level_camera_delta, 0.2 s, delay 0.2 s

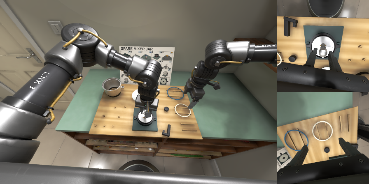R 290 476 353, 0 100 0, -5 0 -100, 96. L 42 518 289, 0 100 0, -97 0 25, 35. Base. Camera 621, 0 76 65, 100 0 0

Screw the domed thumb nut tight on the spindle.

R500500500 L500500500500387500500 B500500500
